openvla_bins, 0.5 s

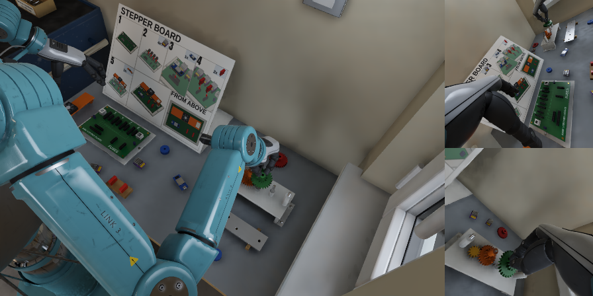R 98 54 762, 6 66 75, 72 -55 43, 0, tips 15 37 124, 20 42 122, 4 52 126. L -389 -174 834, -7 58 81, -95 22 -24, 96, tips 15 12 123, 21 -106 124, 4 -106 125. Base. Camera 786, 7 -58 -81

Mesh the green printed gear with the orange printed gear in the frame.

128 128 130 128 128 128 0 128 128 128 128 128 128 128 128 128 128 128 128 128 128 128 255 128 128 128 128 128 128 128 128 128 128 128 128
